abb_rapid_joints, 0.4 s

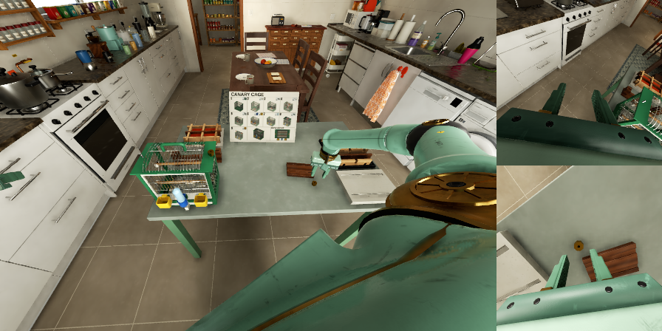R joints 49 75 -82 69 109 -63 56, 346 -594 86, 0 0 -100, 73 69 0, 40. L joints 85 60 -87 101 55 -58 -104, 627 331 376, 82 0 -57, 0 -100 1, 50. Torso joints 437. Base. Head -33 47. Camera 102 -42 694, 57 -36 -74, -54 -84 0
T_ROB_R: MoveAbsJ [49.0,74.9,-82.1,69.2,109.2,-62.9,56.4], vmax, fine, tool0;
T_ROB_R: g_MoveTo 40.4;
T_ROB_L: MoveAbsJ [84.5,59.9,-86.6,100.9,54.9,-57.5,-104.4], vmax, fine, tool0;
T_ROB_L: g_MoveTo 49.7;
Set_torso [437.4];
Set_base [0.0,0.0,0.0];
Set_head [-32.5,47.4];

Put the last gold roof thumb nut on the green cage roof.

T_ROB_R: MoveAbsJ [44.0,66.8,-81.1,56.9,110.5,-57.5,41.2], vmax, fine, tool0;
Set_base [-0.2,-0.1,0.0];
